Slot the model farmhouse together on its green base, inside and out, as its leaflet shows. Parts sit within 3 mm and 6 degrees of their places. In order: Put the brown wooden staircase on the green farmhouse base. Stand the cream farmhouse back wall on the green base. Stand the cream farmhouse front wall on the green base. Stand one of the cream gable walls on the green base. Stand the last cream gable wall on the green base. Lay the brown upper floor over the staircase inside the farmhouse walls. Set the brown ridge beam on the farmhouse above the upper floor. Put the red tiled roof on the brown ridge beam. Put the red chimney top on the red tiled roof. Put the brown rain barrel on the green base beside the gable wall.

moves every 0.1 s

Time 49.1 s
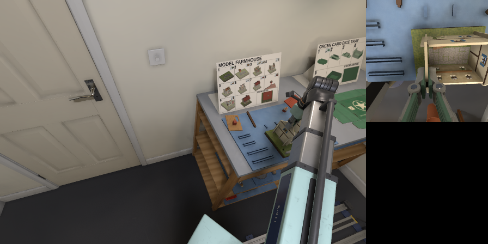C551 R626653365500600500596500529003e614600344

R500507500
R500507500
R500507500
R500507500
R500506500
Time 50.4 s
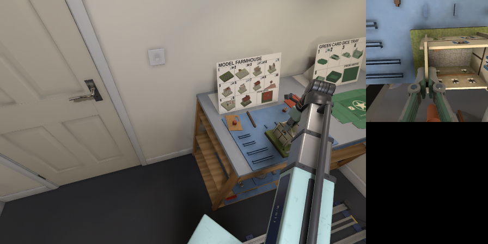C551 R626656365500600500596500529003e614603344

hold
hold
hold
R500496500
R499487500
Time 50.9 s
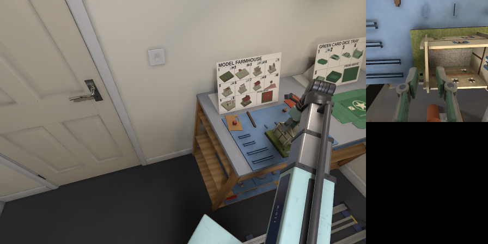C551 R626656365500600500596500529030e614603344

R499477500
R497466500500499500500
R494465503500496500504
R486472507500490500500
R476487513500483500500
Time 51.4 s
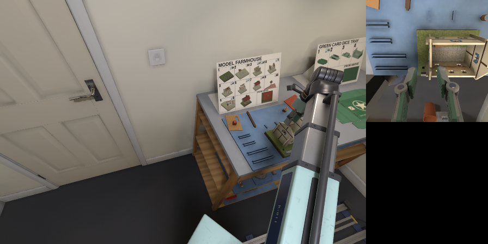C551 R623643367500600500594500535034e612592345

R464504519499475500500
R454518524499468501500
R448527529500463501500
R446530531500460501500
R445531532501459500505
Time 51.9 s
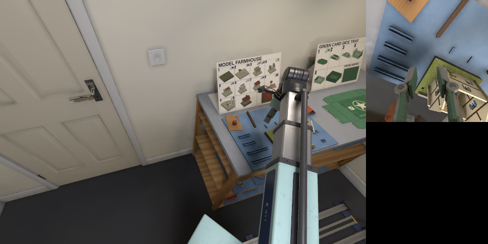C551 R603652378500600499564501577034e596598354

R444531532500459500500
R443532531500460500500
R445530530500462501500
R451527527501466501500
R461522521501472501500
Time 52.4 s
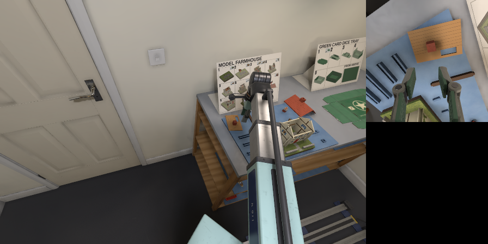C551 R579665391501600500512500599039e576609366

R474518514501481501500
R485514508500489500500
R493509504500495500500
R498505501
R500502500
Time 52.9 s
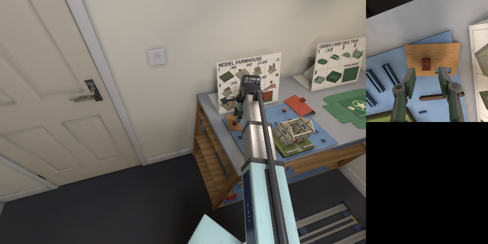C551 R574669394501600500498500600039e570614370

hold
hold
hold
R500509499
R500519499
R501525499
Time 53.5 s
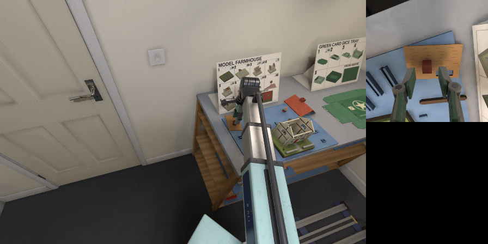C551 R574672394501600500499500600039e570616369

R501524500
R501517500
R500510500500500500484
R500505500
hold
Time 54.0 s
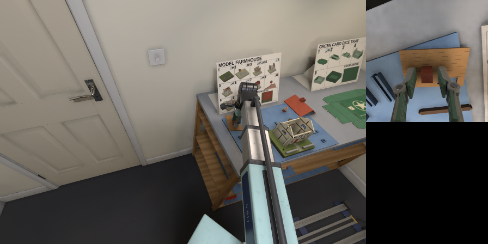C551 R574679394501600500499500600030e570622369

hold
hold
hold
R500500500500500500487
hold
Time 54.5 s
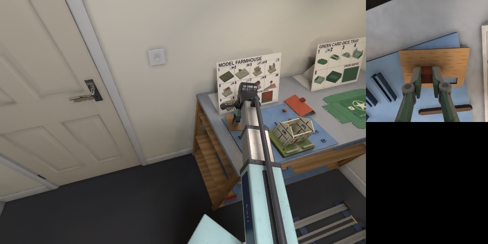C551 R574679394501600500499500600017e570623369

hold
hold
R500498500
R500491500
R500480500500499500500
R503464499501497500500
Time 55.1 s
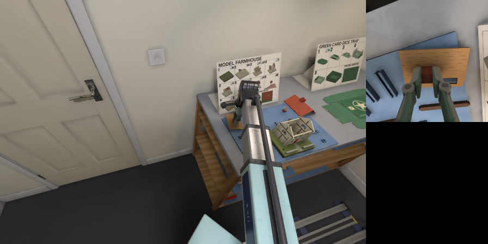C551 R574675394501600500498500600017e570620369

R508450496501493500500
R520442492502485499500
R531441488503476497500
R542449485504467496500
R549459481505462495500
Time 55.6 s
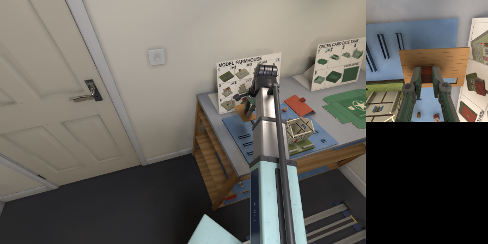C551 R585652390503600505467496594017e577601364

R553470481504459494500
R554479481504459493500
R553483482504459492500
R553486481504459491500
R553486481503459490500
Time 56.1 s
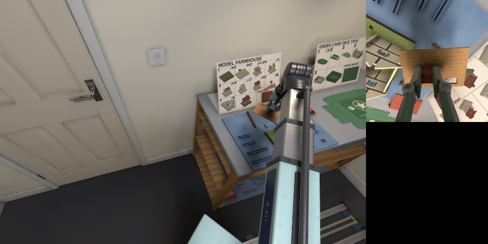C551 R608643382507599515418497558017e594593352

R552486482503459490500
R552486483502460489500
R551486483502460488500
R550486482501461488500
R548487482501463488500
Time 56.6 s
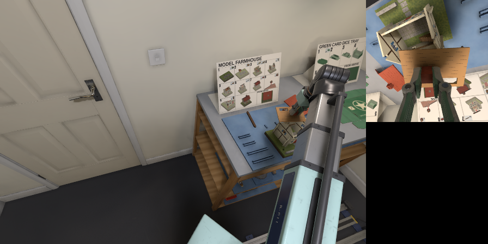C551 R630637374512597523401512501017e611589340

R541492485500468489500
R532498488500474490500
R520507493500483493500
R512513496500491496500
R505514499
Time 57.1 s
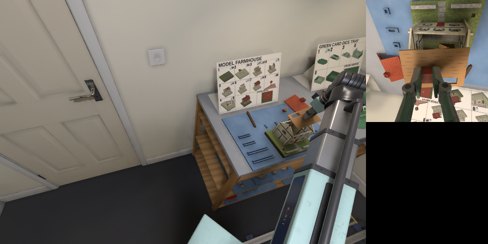C551 R642638370514595528407522472017e620589334

R501510501
hold
hold
R500500500
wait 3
R501501500501500500500
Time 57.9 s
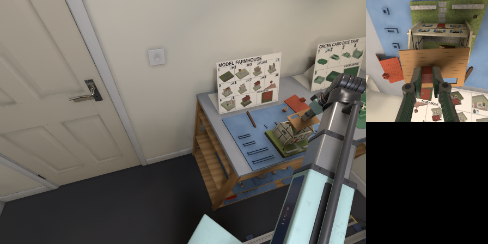C551 R642640370515595528407523472017e620592334

R501502500
R501505500
R501506500
R501507500
R501506500
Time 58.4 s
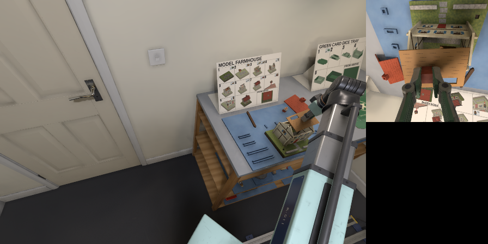C551 R642642370515595529407523472017e621593333

R500506500
R500506500
R500506500
R500506500
R500506500
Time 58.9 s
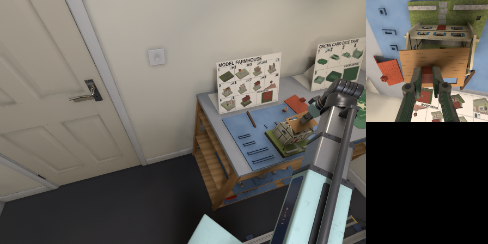C551 R642645370515595529407523472017e621596333

R500507500
R500507500
R500507500
R500506500
R500506500500500501500
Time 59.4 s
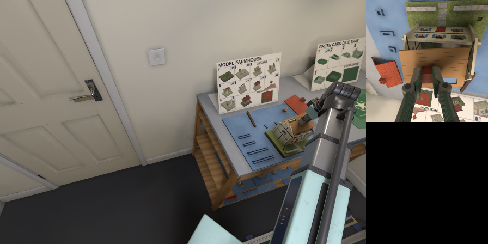C551 R642648370515595528407523472017e621598333

R500506500
R501507500499500503500
R501506500498500506500
R502506500497500509500
R502506500497500511500
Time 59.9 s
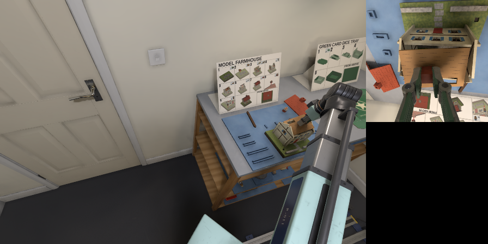C551 R643650370507596526405515472017e624600334

R502506501496500512500
R502506501496500512500
R502506501497500509500
R502507500498500506500
R500506500
